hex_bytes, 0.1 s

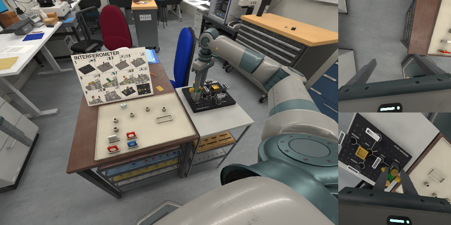R 174 467 623, 1 100 0, -72 1 -69, 40. L -541 402 191, 0 100 0, 87 0 50, 128. Camera 1339, 0 74 67, 100 0 0

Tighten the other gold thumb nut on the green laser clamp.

7F27FA7FE7FE7FE596B0A800800800800800800000
